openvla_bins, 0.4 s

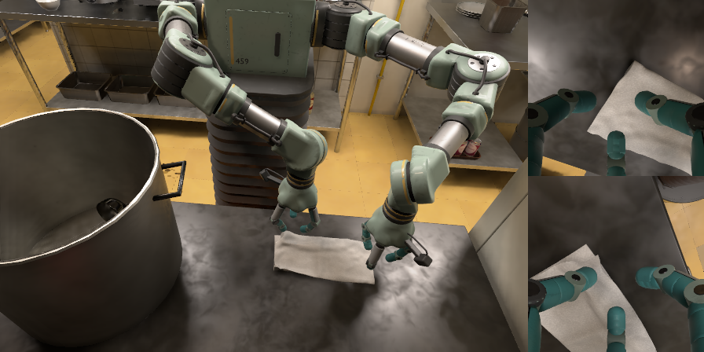R 74 116 815, -3 72 70, 89 -29 34, 40, tips 0 -28 147, 25 15 146, -24 14 146. L 255 180 739, -3 72 70, -60 54 -59, 40, tips 0 28 147, 25 -14 146, -25 -14 146. Camera 693, 3 -72 -70

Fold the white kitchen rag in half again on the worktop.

130 139 138 128 129 129 72 128 128 128 128 128 128 128 128 128 128 128 128 128 128 128 73 128 128 128 128 128 128 128 128 128
